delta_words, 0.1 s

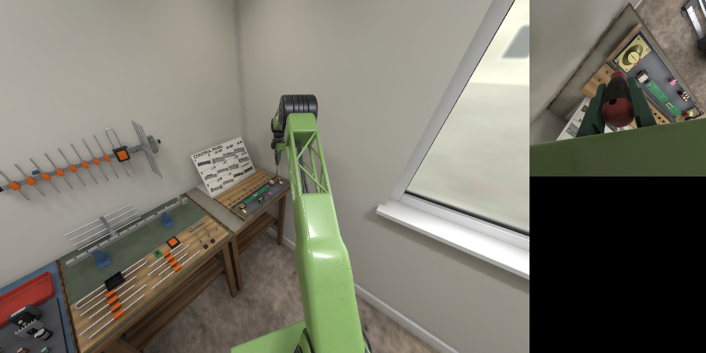R 89 594 1076, 1 100 0, 32 0 -95, 32. Base. Camera 760, 0 56 83, 100 0 0

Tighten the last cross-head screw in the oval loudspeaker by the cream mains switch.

R up 2 close 31
